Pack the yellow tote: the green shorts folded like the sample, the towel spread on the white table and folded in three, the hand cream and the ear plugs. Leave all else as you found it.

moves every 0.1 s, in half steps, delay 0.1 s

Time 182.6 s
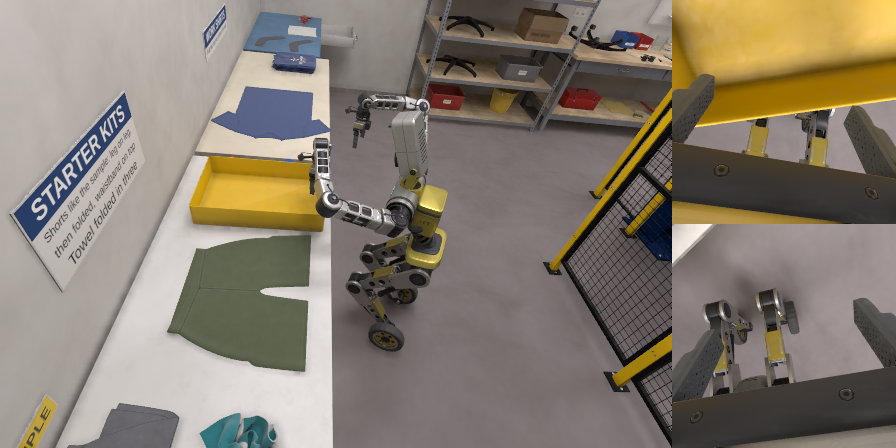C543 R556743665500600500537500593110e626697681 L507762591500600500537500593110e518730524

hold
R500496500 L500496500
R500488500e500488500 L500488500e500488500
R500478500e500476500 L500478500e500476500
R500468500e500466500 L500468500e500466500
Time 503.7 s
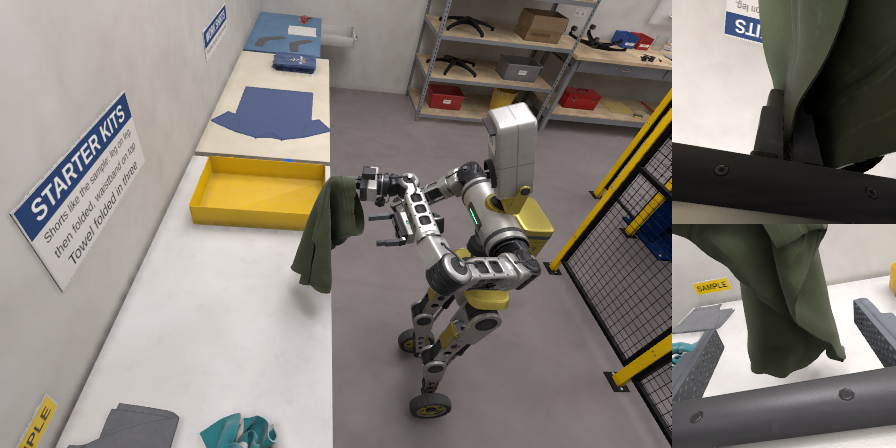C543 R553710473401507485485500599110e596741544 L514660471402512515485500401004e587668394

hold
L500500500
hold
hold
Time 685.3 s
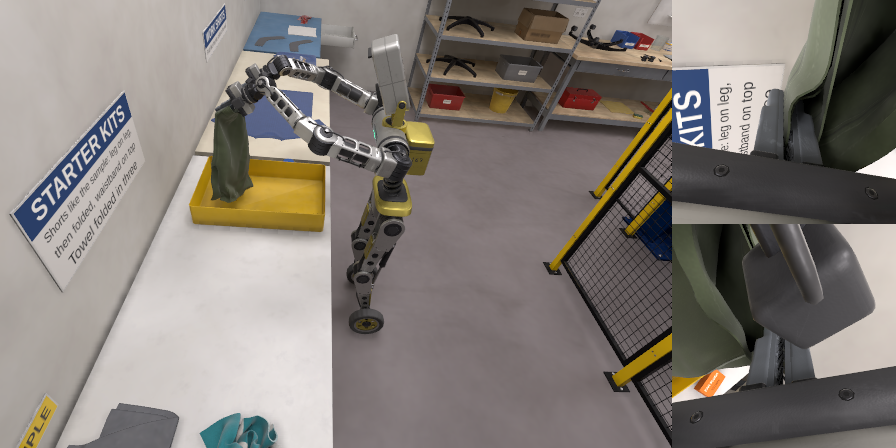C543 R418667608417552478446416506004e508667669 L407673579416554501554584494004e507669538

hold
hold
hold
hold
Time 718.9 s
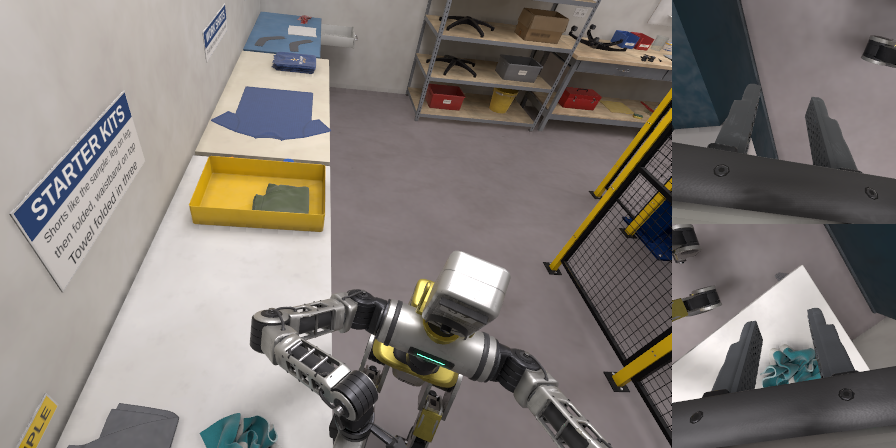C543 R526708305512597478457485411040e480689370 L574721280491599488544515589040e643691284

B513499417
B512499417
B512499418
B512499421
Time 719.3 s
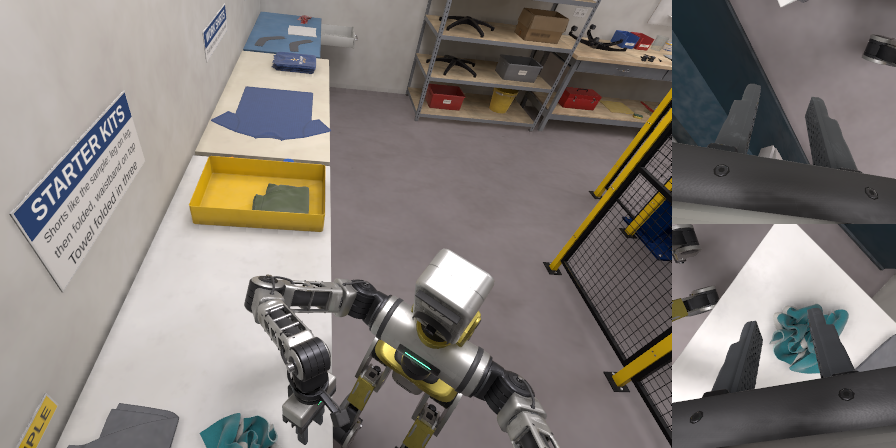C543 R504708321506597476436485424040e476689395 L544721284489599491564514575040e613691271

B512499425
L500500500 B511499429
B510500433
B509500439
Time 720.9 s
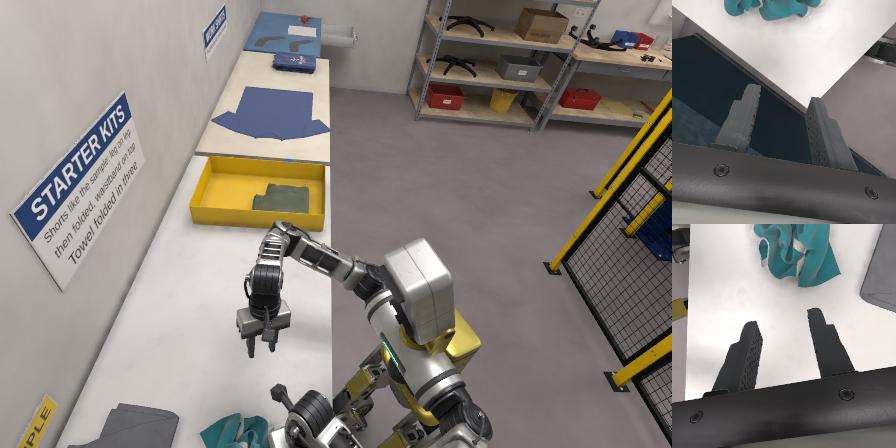C543 R478708358495597476410485458040e482689435 L499721308486599496590515541040e559691267

R492536509507510497512
R487548513509514496500
R486552515509516496509
R486558515511518497500
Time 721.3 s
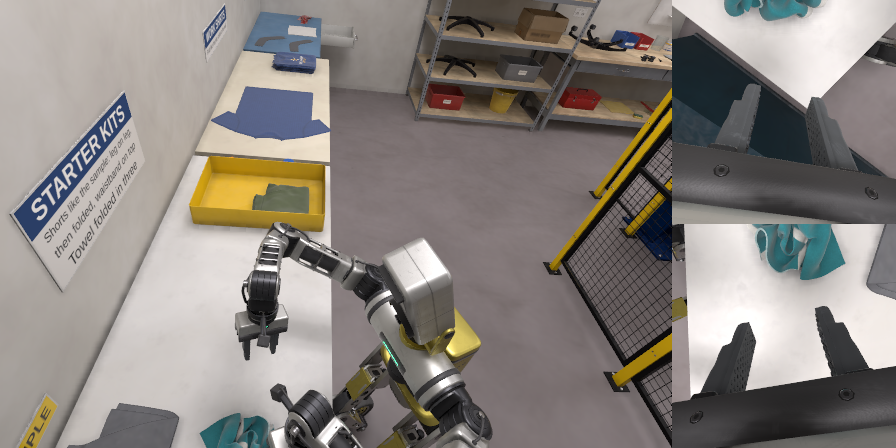C543 R476716360495598481407489465061e481693436 L499721308486599496590515541040e559691267

R483562516512518496509
R482566517512518496500
R482568517514520497508e496518507
R484566518514520497500
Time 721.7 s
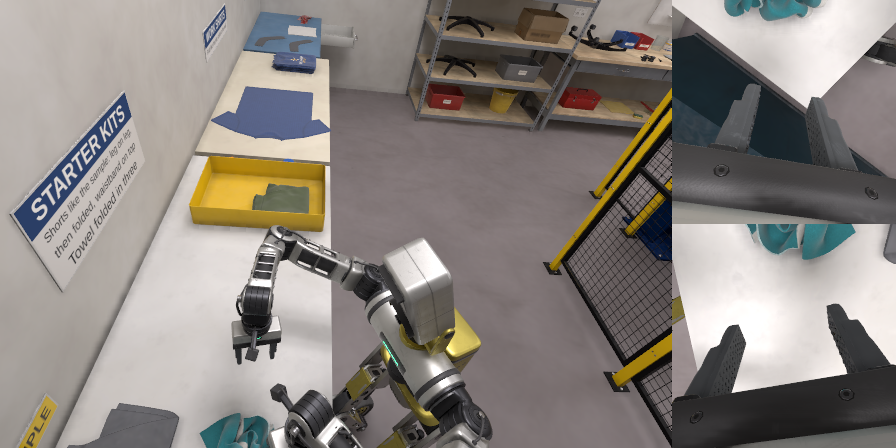C543 R472729364496599490403494477078e479698437 L499721308486599496590515541040e559691267

R485564517512520496507
R485560517512518496500
R486556515511516497505
R488548512509514496500
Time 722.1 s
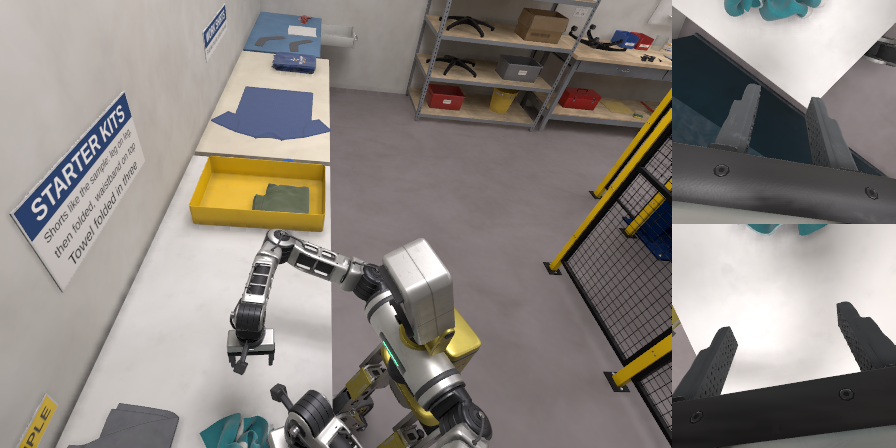C543 R469743367498600501400498491090e478702437 L499721308486599496590515541040e559691267

R491540511507512497500
R494522506505508499500
R498508503
hold
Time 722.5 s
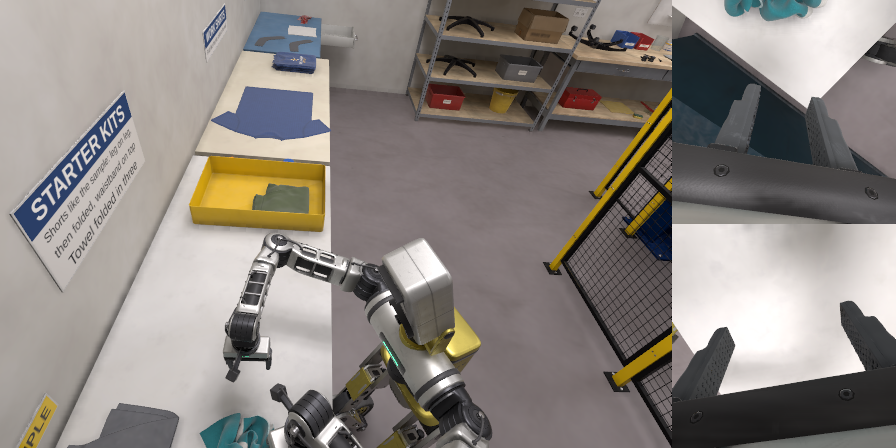C543 R467750369500600505400500499090e477705437 L499721308486599496590515541040e559691267

hold
hold
B502500492
B506500477
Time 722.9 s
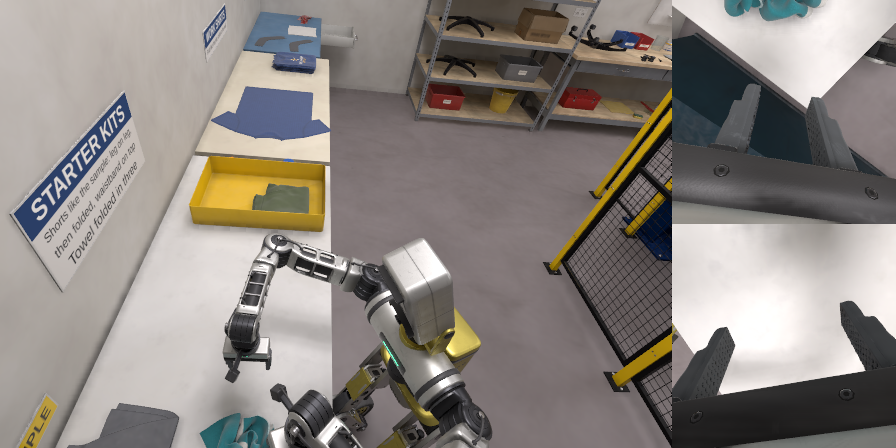C543 R467750370500600506400500499090e478705437 L498721309485599497590515541040e558691267

B510500460
L496500502 B513499447
R499500502 B515499437
R501500503 B517499431
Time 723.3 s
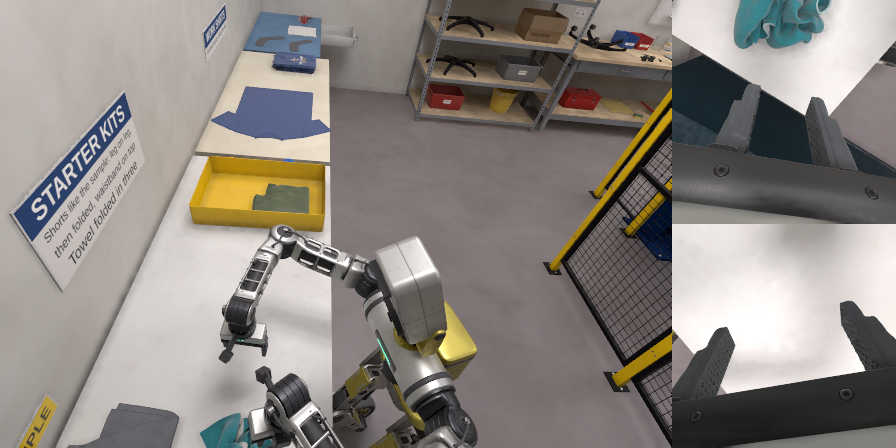C543 R462750385501600505401500514090e483705451 L484721320485599499595515527040e537691270

R501500503 L499500502 B517499429
B517499432
B515499439
B512499450
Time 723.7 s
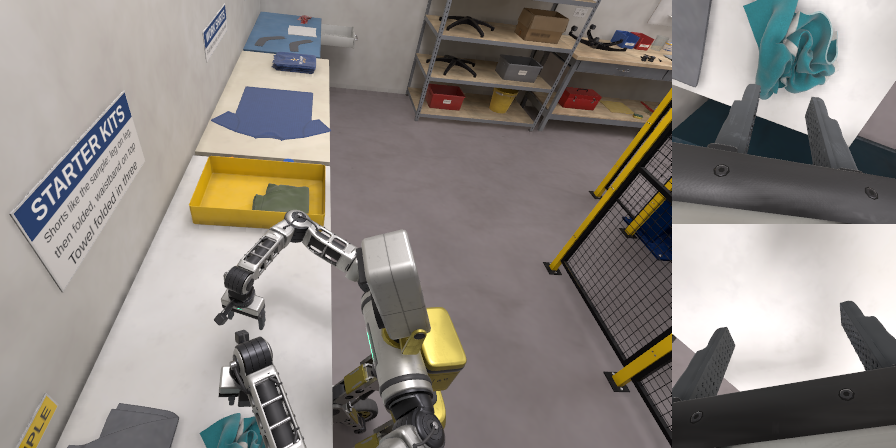C543 R459750408502600505406500534090e492705468 L467721340485599502599515507040e509691280

L501500498 B508500463
R501500498 B505500479
R499500497 L502500497
R498500496
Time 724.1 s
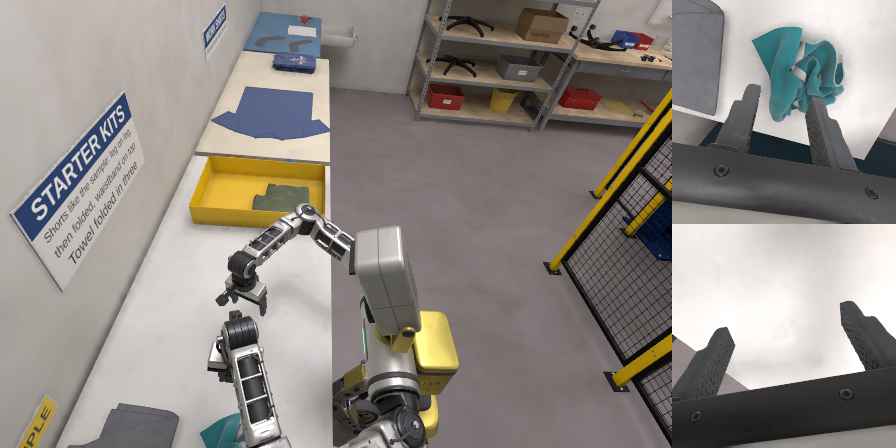C543 R459750416502600505409500540090e497705473 L462721347485599503599515500040e500691285

L501500498
hold
hold
L486514496499500497504
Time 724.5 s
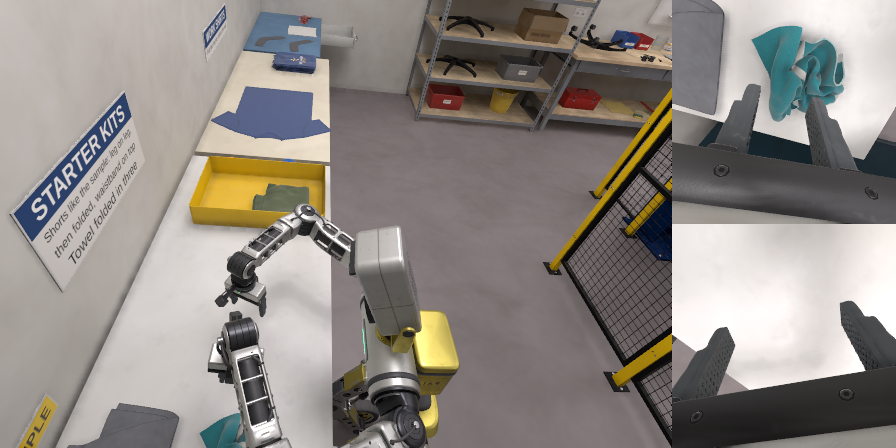C543 R459750415502600505408500540090e496705473 L462721347485599503599515500040e500691284

L473530495499498495503
L462542493499496495500
L460546492499496495500
L461550490500498493500
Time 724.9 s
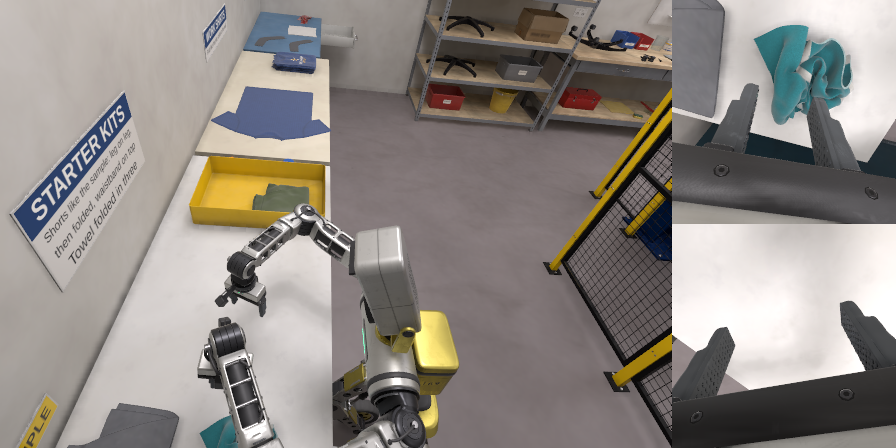C543 R459750415502600505408500540090e496705473 L455729345490599502599510502043e498695286

L461556490498498492503
L463562491498496492500
L466564494498496492500
L473566495498496492500e488526512
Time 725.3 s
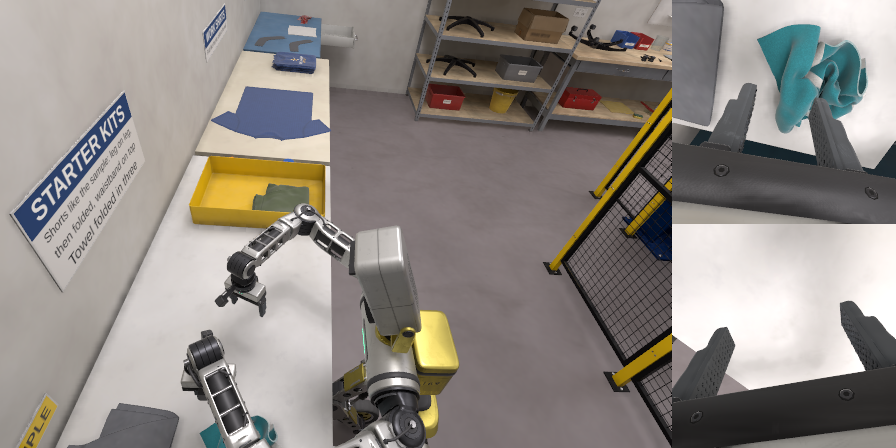C543 R459750415502600505408500540090e496705473 L447742343496600501600504504046e494702288

L478570494498496492500e490526508
L484570495e491532504
L486572496500498500500e493534500
L489570498500496500500e497532498
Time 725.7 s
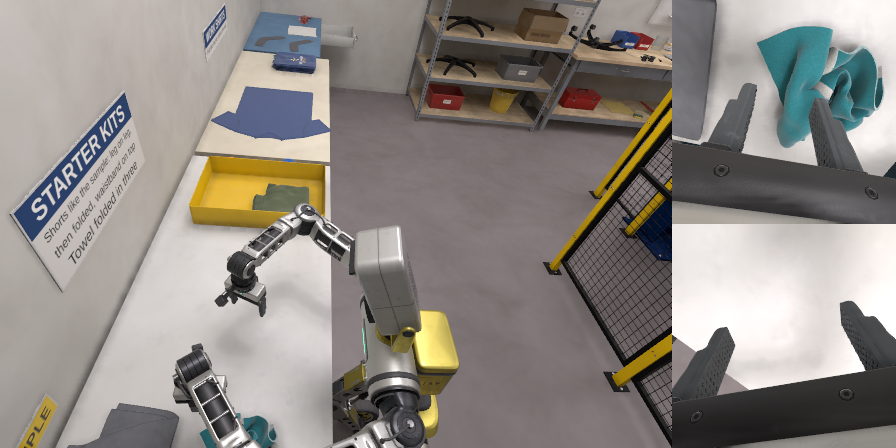C543 R459750415502600505408500540090e496705473 L444757342500600500600500506046e492708290

L491568499e495532501
L491564499e498528499
L494560499502498501500
L497554498
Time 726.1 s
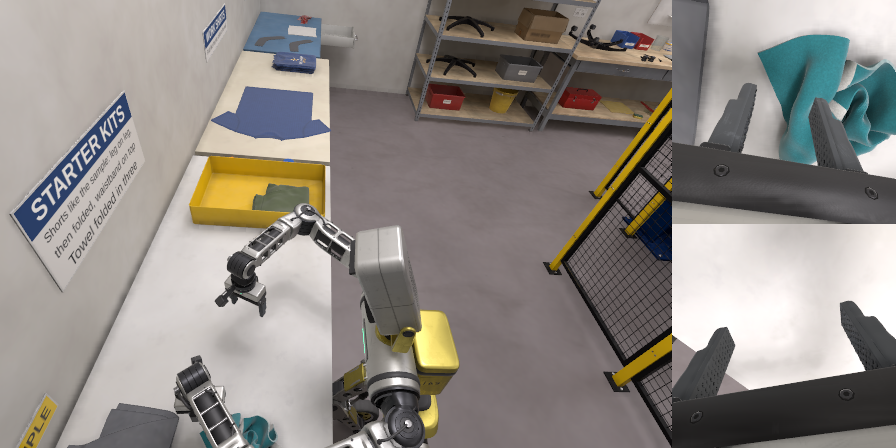C543 R459750415502600505408500540090e496705473 L442771342500600500600500508046e491715290

L498546499
L500528500
hold
hold
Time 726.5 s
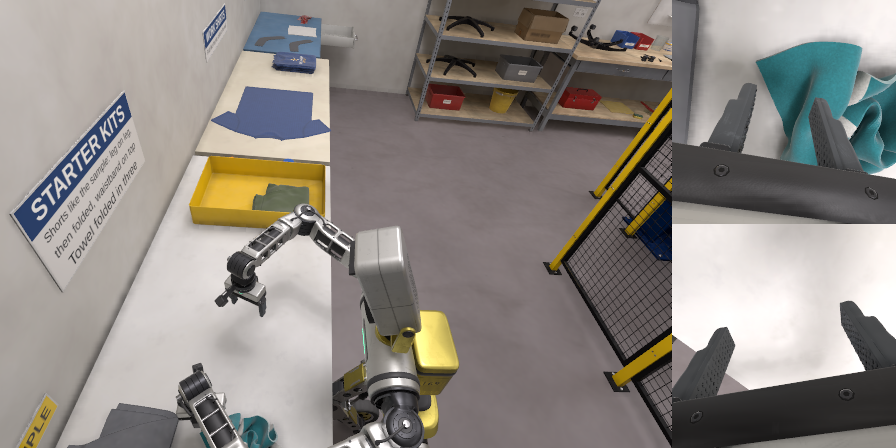C543 R459750415502600505408500540090e496705473 L442777342500600500600500509046e491718290

hold
hold
L500502500500508500500
L500502500500516500504
L502504501500520500500
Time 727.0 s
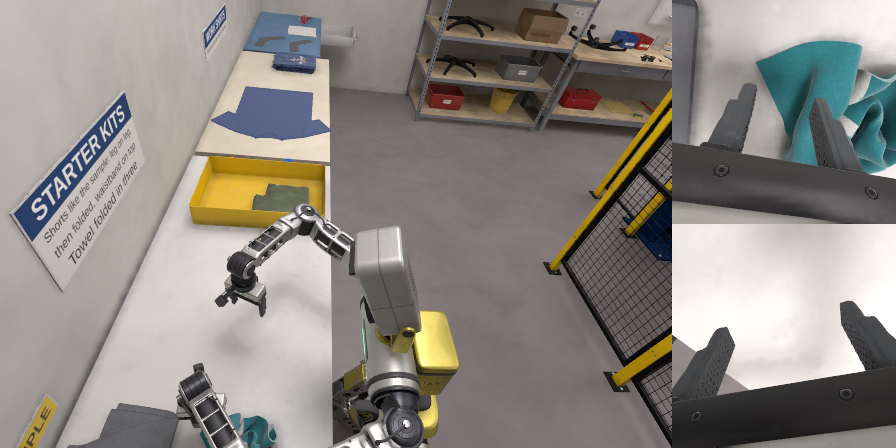C543 R459750415502600505408500540090e496705473 L442777342500600500600500503050e491718289

L501504503500522500500
L501504503500524500500
L500504500500526500500
L500504500500526500500
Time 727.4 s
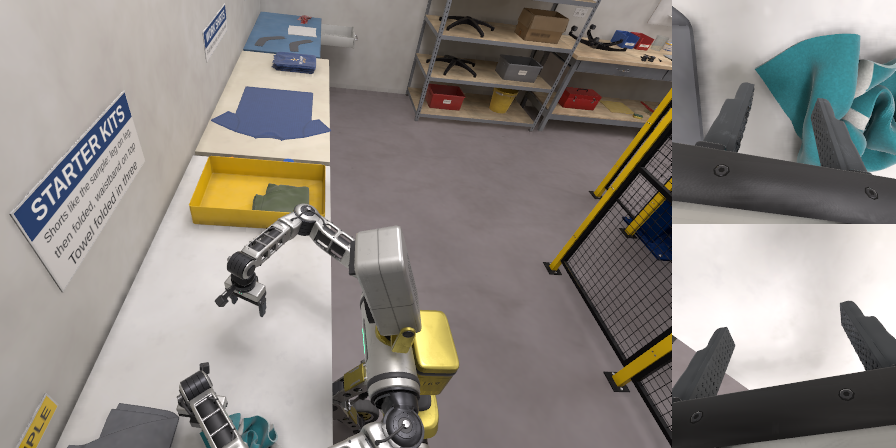C543 R459750415502600505408500540090e496705473 L442778342500600500599500485050e491719290

L502506501499526502500
L502506501499528502500
L502506501498530499500e499498502
L502504501500532500500
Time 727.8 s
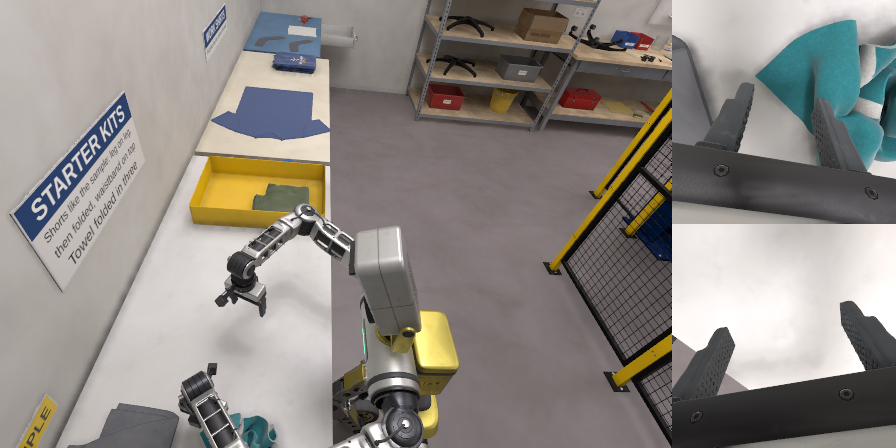C543 R459750415502600505408500540090e496704473 L442779342500600500594500465050e491719290

L502504501500532500500
L501506498500532500500
L500506500500534500500
L501504503500534500500
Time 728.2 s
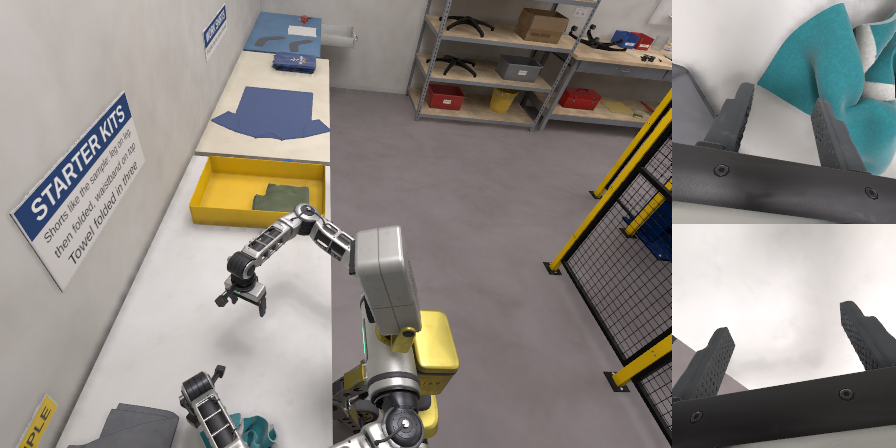C543 R459750415502600505408500540090e496704473 L442781342500600500582500443050e491720290

L501504503500536500500
L502506501500536500500
L502506501500536500500e497496501
L502506501500536500500
